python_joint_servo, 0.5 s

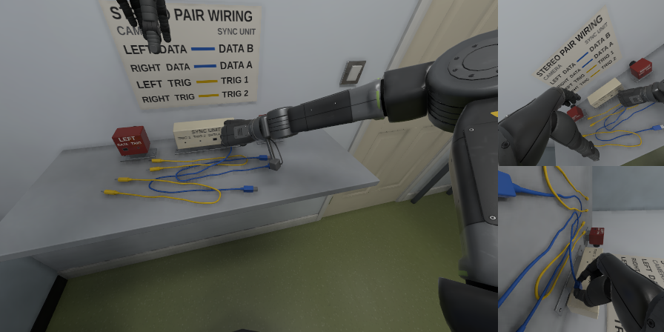R joints 130 29 -142 93 50 4 11, 640 -96 53, 76 4 -65, 1 100 6, 3, tips 13 35 125, 16 60 126, 7 45 63, -10 43 56, -22 42 51. L joints 127 9 -62 66 73 -112 52, 503 30 358, 0 0 -100, -100 0 0, 96, tips 15 12 123, 21 -106 124, 4 -106 125, -13 -107 122, -28 -104 102. Torso joints 230. Base. Camera 129 -23 395, 73 -20 -66, -24 -97 2
right.servo_j([2.277, 0.505, -2.473, 1.631, 0.866, 0.074, 0.195])
right.gripper.move(0.003)
right.move_thumb(0.013, 0.035, 0.125)
right.move_index(0.016, 0.060, 0.126)
right.move_middle(0.007, 0.045, 0.063)
right.move_ring(-0.010, 0.043, 0.056)
right.move_little(-0.022, 0.042, 0.051)
left.servo_j([2.220, 0.158, -1.079, 1.155, 1.272, -1.960, 0.914])
left.gripper.move(0.096)
left.move_thumb(0.015, 0.012, 0.123)
left.move_index(0.021, -0.106, 0.124)
left.move_middle(0.004, -0.106, 0.125)
left.move_ring(-0.013, -0.107, 0.122)
left.move_little(-0.028, -0.104, 0.102)
torso.move(0.230)
base.move(0.000, 0.000, 0.000)

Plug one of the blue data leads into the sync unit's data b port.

right.servo_j([2.274, 0.478, -2.490, 1.588, 0.868, 0.102, 0.207])
right.gripper.move(0.000)
right.move_thumb(0.014, 0.055, 0.118)
right.move_index(0.019, 0.041, 0.119)
right.move_ring(-0.010, 0.042, 0.056)
left.servo_j([2.219, 0.157, -1.081, 1.150, 1.271, -1.957, 0.910])
